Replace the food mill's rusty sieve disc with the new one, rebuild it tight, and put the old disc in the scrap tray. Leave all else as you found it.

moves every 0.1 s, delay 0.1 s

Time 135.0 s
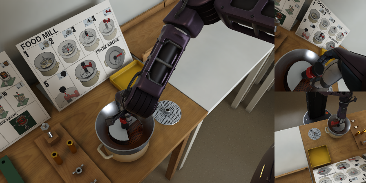C552 R490649347500600499478501598047t513510605i520569606m505569606r492533555l482533550e530563362

R498498500502558500500e464484461
R498498499501543500500e478492473
R498498498501522501500
hold
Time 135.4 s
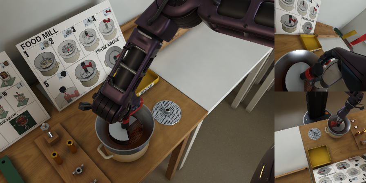C552 R490648347500600500535500594047t513510605i520569606m505569606r492533555l482533550e521559351

hold
hold
hold
R499500499
R499500500
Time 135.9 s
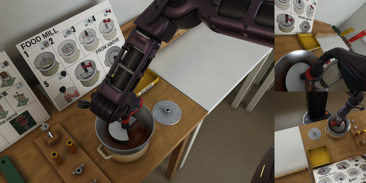C552 R490648347500600501536499593047t513510605i520569606m505569606r492533555l482533550e521559351

hold
hold
hold
Rt500508500i500493500m500491500
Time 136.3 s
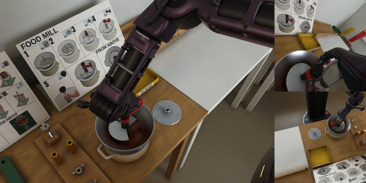C552 R489649347500600501536499593047t513510605i520569606m505569606r492533555l482533550e521559351

Rt500512500i500489500m500488500
Rt500511500i500488500m500488500
Rt500506499i500497499m500497499
Rt502520494i499493498m500491496r500501498l500500498
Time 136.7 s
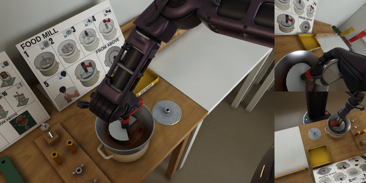C552 R489648347500600501536499593031t513517605i520560606m505560606r492533555l482533550e521559351

Rt504535486i498486495m500485493r500500497l501500498
Rt505539482i498482494m499482492
Rt505540480i498479492m499478490r500500498l501500498
Ri498479493r500500498
Rt504538482i498480493m500479491r500500498l500500498
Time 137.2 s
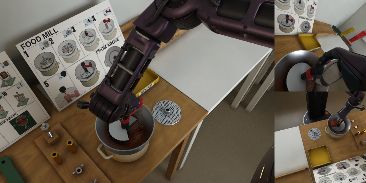C552 R489649347500600501536499593027t513520604i520559605m504559605r492534552l483533547e521559351

Rt504535484i498482494m500481492r500500498l500500498
Rt503531488i498484496m500483494r500500498
R501499499500489500500t502528490i499486497m500485495r500500498l500501498
R501499499500475500500t502526491i499487497m500486495r500501498
R501499500500466500500t501524492i499488497m500487495
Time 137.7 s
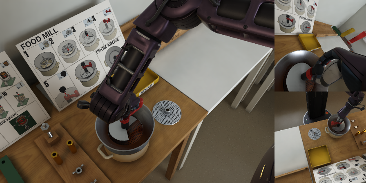C552 R489648347500600501527499596028t513519605i520559606m505559606r492534549l482534544e521558352

R501499500500463500500t501522493i498489497m500488496l500501499e510490514
R501499500500462500500t501521494i498490497m500489496r500501499
R500499499500462500500l500501499
R500499499499461500500t500523493m500489496
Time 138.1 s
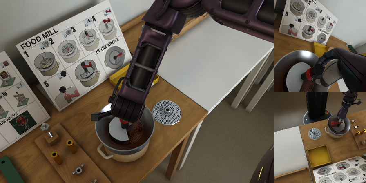C552 R489648347499600500484499599028t513518604i520559605m505559605r492535548l482535543e524555356

R500498499500462500500t501527491i499489497m500488495r499501499
R501498499500462500500t501530489i499487496m500486494
R501498499500462500500t502534486i499484495m500484493
R501498499500461500500t502535486i498484495
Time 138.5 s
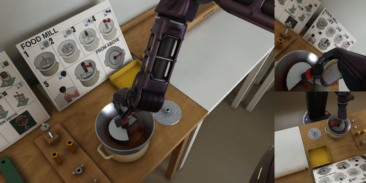C552 R489648347500600500432500573028t513518604i520559605m505559605r491536547l482535543e531551363

R501498499500462500500t502534486
R500498499499462500500t501532488i498485496
R500498500499462500500t501530489i498486496m500485494
R501498500500461501500t501528490i498487496m500486495
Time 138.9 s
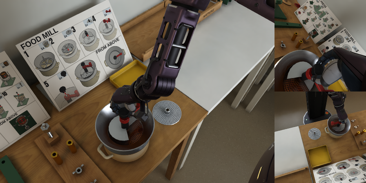C552 R488648347500600499404501529028t513519604i520559605m505559605r491536547l482535543e539550370

R501498500500461501500t500526492i498488497m499487496e537517524
R500498500500462500500t500525492i499489497m499488495
R500498500499462501500t500524493m500488496e513506508
R500498500500466501500t500522493i499489497
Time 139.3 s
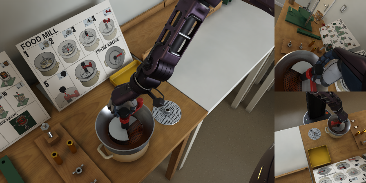C552 R488648347501600499403500477028t513519604i520559605m505560606r491536547l482535543e548553375

R499498499500473501500t500522493m500487495
R498498499500477500500t500524493i498488497
R499498499500477500500t500526491i498487496m499486494e489498494
R499498499500471500500t501527491e491503495
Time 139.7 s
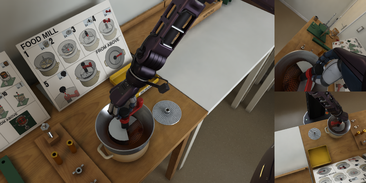C552 R488648346500600499418499442028t513519605i520559605m506559605r491536547l482535543e544552373

R499498499500465500500t501528490e493509496
R499497499500462499500t501530489i498486496m500485494
R499497498500462500500
R499497498500462500500m499484494
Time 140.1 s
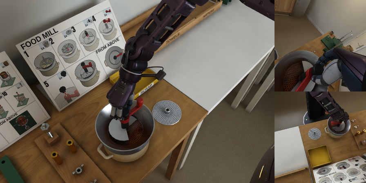C552 R488648346501600499454500411028t513519604i520559605m506559605r491536547l482535543e540556371

R499497498500463500500e498531495
R499497498500463500500e497535494
R499498500501463500500t501529490i498488497m500487495
R499498499501462500500t501526492i498488497m500487495
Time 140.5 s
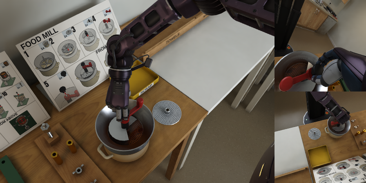C552 R489648346501600499497499400028t513519605i520559605m504559606r491536547l482535543e539564369

R499497498500466500500t501524492i499489497
R499498498500479500500t501523493m500488495
Rt501522493i499489497
Rt500522493
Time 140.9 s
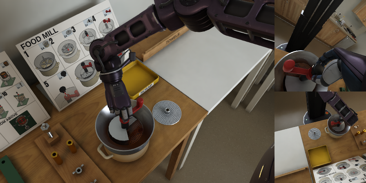C552 R489648346501600500540499409028t513519605i520559605m505559606r491536547l482535543e531568361

R499497498500500500500t500523493m500487495
Rt501525492i498488497
Rm500486495
Rt500523493i499489497m500488496
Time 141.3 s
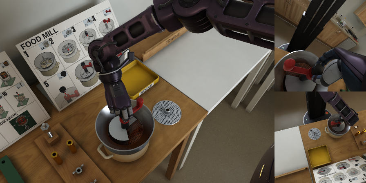C552 R489648346502600500541499409028t513519605i520559605m505559606r491536547l482535543e531568361

Rt500511498i500495499m500494498
Rt500499500i500501500m500501500
Rt500498500i500503500m500503500
Rt500496500i500504500m500504500
R501500499t500490500i500510500m500509500r500500501l500500501
Rt500492500i500507500m500507500r500498505l500500503
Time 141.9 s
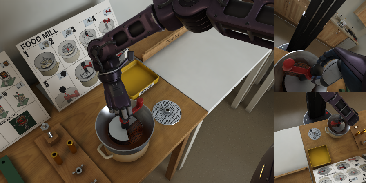C552 R488647345501600500541499409036t513515605i520563606m505563606r491536547l482535543e531568361

Rt500496500i500504500r500499504l500499503
Rr500500504l501498505
Ri500499500r500500504l501498503
Rm500499500r500499504l500500502
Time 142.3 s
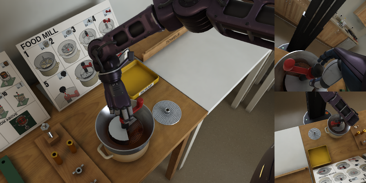C552 R489648346501600500541499409048t513509605i520569606m505569606r491535551l482534547e531568361

Rl500500501
Rt500501500l500500501
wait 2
Rl501500501
hold
R501499498
hold
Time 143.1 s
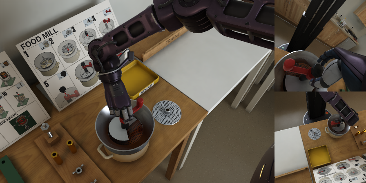C552 R489648345501600500541499409046t513510605i520568606m505568606r491534555l482533550e531568361

hold
R500500498500522500500
R500500499500544500500
R501499500500556500500
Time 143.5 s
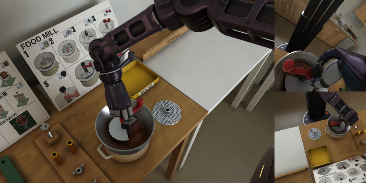C552 R488648345502600500524500403046t513510605i520568606m505568606r491534555l482533550e536567366

R502499500500557501500
R501499498500558501500
R499499497500556500500
R499499497500541500500
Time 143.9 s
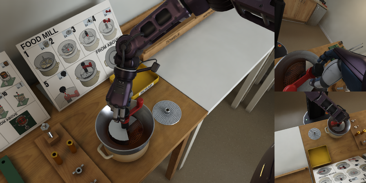C552 R488648346501600500458500409046t513510605i520568606m505568606r491534555l482533550e546561374

R500499498500525501500
R500500499500515501500
R500500499500513500500
R500499499500512500500
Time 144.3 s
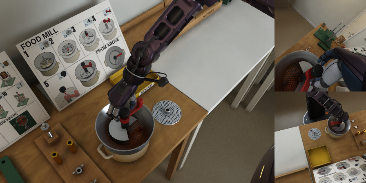C552 R488648346500600499422500437046t513510605i520568606m505568606r491534555l482533550e547554375

R500499498500512500500
R500499498500512500500
R499499498500513501500
R500499498500516500500e500497500
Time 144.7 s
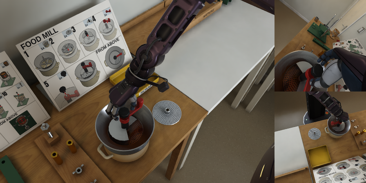C552 R488648346500600499414500449046t513510605i520568606m505568606r491534555l482533550e546552374

R500500499500529500500e507504504
R501501499500545499500e513518507
R502501499501555499500e519537508
R502501498501557499500e515548503
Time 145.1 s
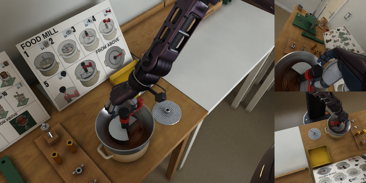C552 R487648347499600499400499495046t513510605i520568606m505568606r491534555l482533550e550557376

R502501499500558499500
R501500499500558500500e483529486
R500500498501558500500e467513479
R499500497501558500500e450491470
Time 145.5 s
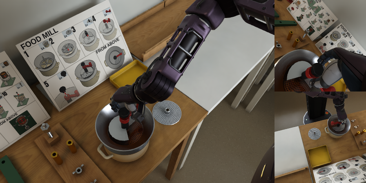C552 R489648347501600499426501567046t513510605i520568606m505568606r491534555l482533550e545570372

R498500497501557501500e441473461
R498498499502558501500e444468457
R498498501502559500500e456478458
R498498500502555500500e469488465
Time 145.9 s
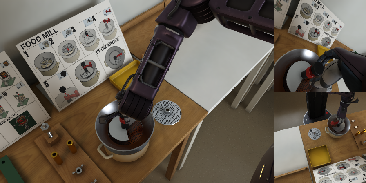C552 R490649347500600499484501599046t513510605i520568606m505568606r491534555l482533550e529562361

R498498499501536501500
R498499499501516501500
hold
R500500499
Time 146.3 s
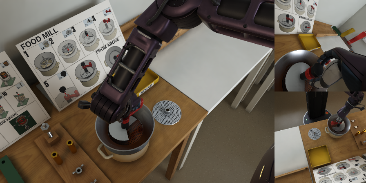C552 R490648347500600501536499593046t513510605i520568606m505568606r491534555l482533550e521560352

Re498498498
hold
hold
hold
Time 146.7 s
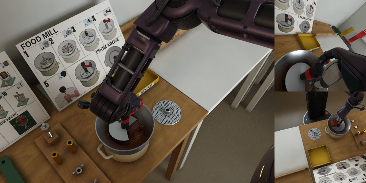C552 R490648347500600501536499593046t513510605i520568606m505568606r491534555l482533550e521559351

hold
hold
R500500500
hold
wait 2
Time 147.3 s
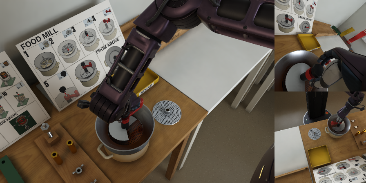C552 R490648347500600501536499593046t513510605i520568606m505568606r491534555l482533550e521559351

Rt499512500i500488500m500487500
hold
Rt500511499i499494499m500494499
Rt501508498i499496499m500496498
Rt502524493i498489497m500489495r500500498l500500498
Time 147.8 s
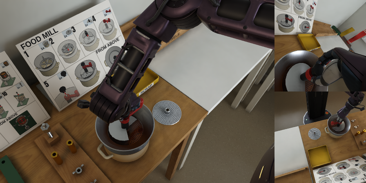C552 R490648347500600501536499593031t512516605i520560606m505560606r491534555l482533550e521559351

Rt504537485i498481494m500481492
Rt505541481i498479493m499480491r500500497
Rt505541480i497478492m499479490l501500498
Rt505540481m500479491r500500498
Rt505537484i497480493m501481492r500500498l501500498
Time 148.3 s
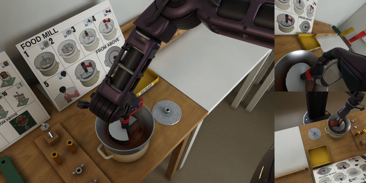C552 R490649347500600501536499593027t512519604i520558605m505558605r491533552l482533547e521559351

Rt504532488i498483495m500484494r500500498l500500498
R500499500500497500500t503527491i497486496m498487495r500500498
R500499499500485500500t503523493i497489497m499489496r500501498l500500498
R501499499500472500500t503519495i497490498m500490497r500501498
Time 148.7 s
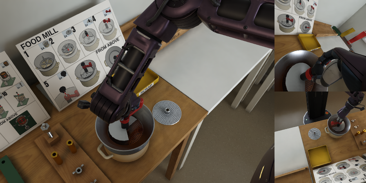C552 R490648347500600501529499596028t512518605i521558605m504558605r492533550l482533545e521558352

R501499499500464500500t502518495i498491498m501491497l500501498
R501499499500462500500r500501499
R500500499499462500500t500520495i499489497r500501499
R500500499499462500500t500526492i498486496m500488496l500501500
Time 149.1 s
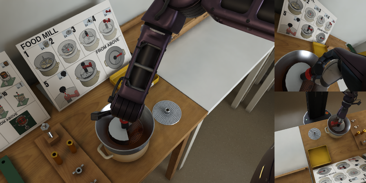C552 R489648347500600501486499599029t514517605i520559606m505558605r492535548l482534543e523555354

R500499499500462500500t501532488i498483495m500485494r500501499
R500499498500462500500t502533488
R501499498500462500500
R501499498499462500500
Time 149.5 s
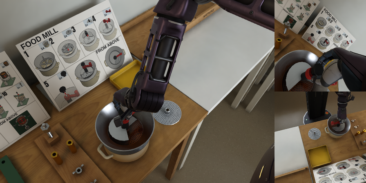C552 R489648347500600500433500574028t513518605i521558605m505558605r492536547l482535543e529550361

R501499498499462500500t502530489i497485495
R501499498500462500500t502527491i497486496m499487495
R501499499500462500500t502524493i497487497m499488496
R501499499500463500500t501523493i498488496m500489496
